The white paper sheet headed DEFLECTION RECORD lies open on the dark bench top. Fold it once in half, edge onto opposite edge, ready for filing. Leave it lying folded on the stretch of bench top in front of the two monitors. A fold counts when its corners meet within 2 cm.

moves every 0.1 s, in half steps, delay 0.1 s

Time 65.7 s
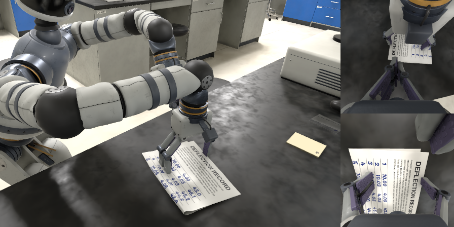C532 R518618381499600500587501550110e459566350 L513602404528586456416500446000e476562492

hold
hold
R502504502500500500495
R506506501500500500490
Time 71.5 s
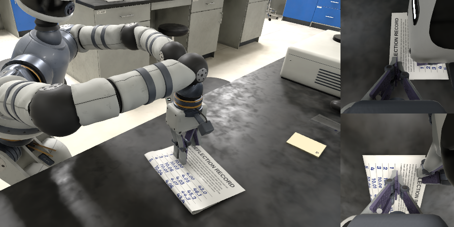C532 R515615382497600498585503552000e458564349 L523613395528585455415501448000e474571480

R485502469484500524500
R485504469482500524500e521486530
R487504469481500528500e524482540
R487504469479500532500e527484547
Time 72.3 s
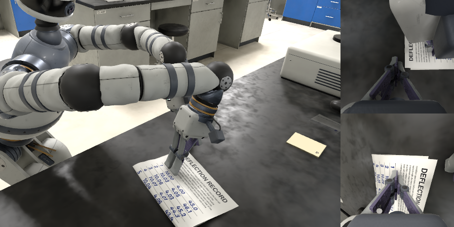C532 R510614372465591479578541548000e466560362 L523613396528585455415501448000e474571480

hold
hold
R500500498 L502498500
R500496498 L502494500
R500490500e497486506 L500488500
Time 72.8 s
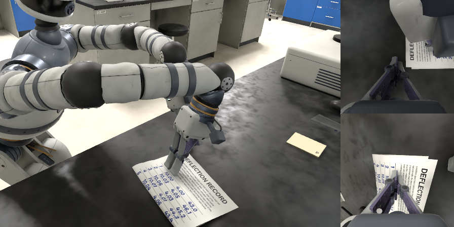C532 R510614372464591478577542547000e466559363 L523612396528585455415501448000e474571480

R500482500500500498519e495478509 L498484500500500500517
R500470502503500494500e484470502 L496478504
R500460502509500487540e475464491 L495474509500500500540
R500452500512500481540 L492470515500500500540
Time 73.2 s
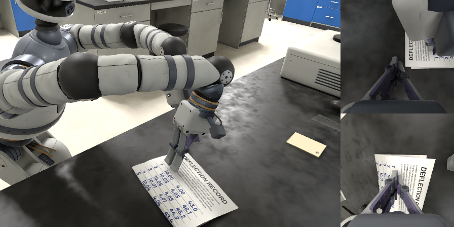C532 R510610372467592479579539548000e465556364 L523609396528585455415500448000e474570480

R502448500514500476540 L488470519500500500540
R502458500514500478540 L490476517500500500540
R502470502510500485537 L491482513500500500535
hold
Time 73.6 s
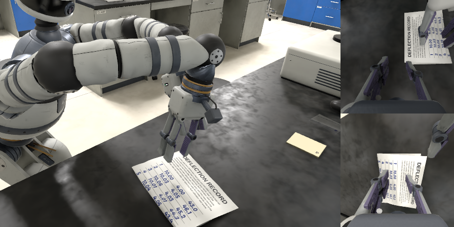C532 R510601372481598488583522551054e457549358 L521603399529584455415501448055e475566485

R500494500502500498500
R500500500 L500500500
hold
hold
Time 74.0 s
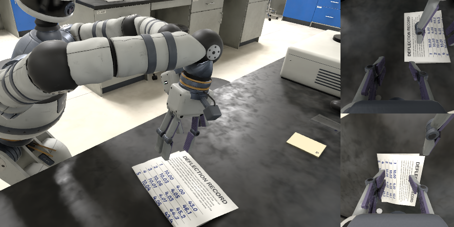C532 R510600372483598489583521551059e456549358 L520603400528584455415501448060e475566486

R494494503500500500503 L499494510500500500503
R488484503502500498511 L498484522500500500511
R477468507504500496500 L498470542
R469454507505500493517 L498460557500500500519
R461446510505500491500 L497454569
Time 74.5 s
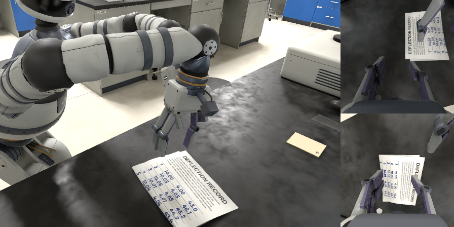C532 R508597373484598490584519552070e454547356 L520600404529584455415501448060e476564490

R459444510505500491507 L496452573500500502521
R459444510505500493500 L498452573
R463448510505500493503e470494481 L497456569502502502503
R471460507504500496500e482502484 L500464552
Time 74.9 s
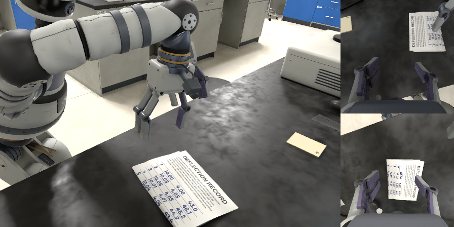C532 R500585375491599494585511552089e444543351 L519590419529584454415501447089e476558506

R480472504e491506489 L498476536
R490486501502500500500 L500490518
hold
hold
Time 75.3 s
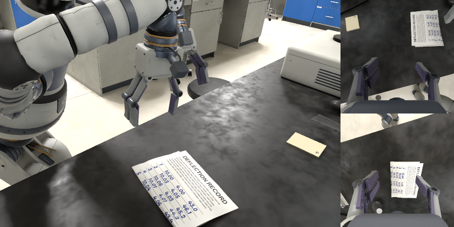C532 R496580376493600495585508552090e443544349 L519585425528585455414501448090e475557510

hold
hold
hold
hold
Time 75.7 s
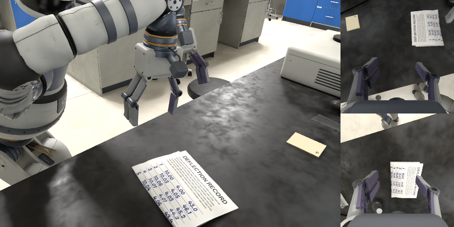C532 R496580376493600495585508552090e443544349 L519585425528585455414501448090e475557510

hold
hold
hold
hold
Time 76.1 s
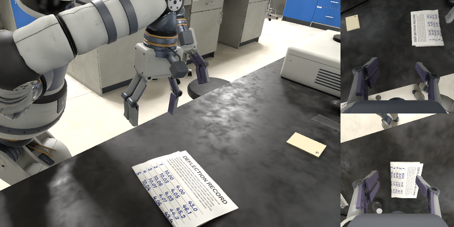C532 R496580376493600495585508552090e443544349 L519585425528585455414501448090e475557509

done
